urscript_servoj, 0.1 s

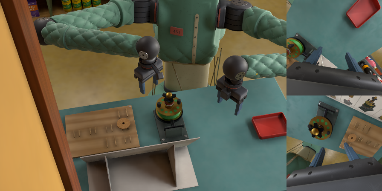R joints 112 41 -86 115 -67 100 24, 633 -106 212, 0 0 -100, 79 -61 0, 61. L joints 107 49 -83 110 107 -104 25, 689 213 203, 0 0 -100, 62 79 0, 75. Torso joints 456. Camera 1808 104 1514, -65 -13 -75, -16 99 -4
servoj([1.9515, 0.7234, -1.4973, 1.9996, -1.1773, 1.7377, 0.4112]) # right
rq_move(112) # right
servoj([1.8711, 0.8588, -1.4524, 1.9179, 1.8756, -1.8185, 0.4445]) # left
rq_move(81) # left
set_torso([0.456])

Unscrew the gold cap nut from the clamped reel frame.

servoj([1.9712, 0.7029, -1.5183, 1.9901, -1.1665, 1.7218, 0.5133]) # right
